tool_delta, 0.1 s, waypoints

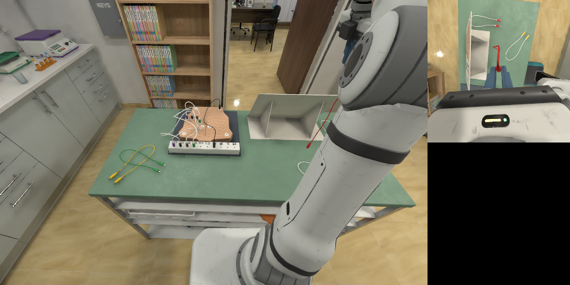R 408 208 520, 29 96 7, 16 2 -99, 11. Base. Head 0 48. Camera 690, 0 74 67, 100 0 0

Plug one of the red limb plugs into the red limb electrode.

R501505474496517504489 B500500501 E498500
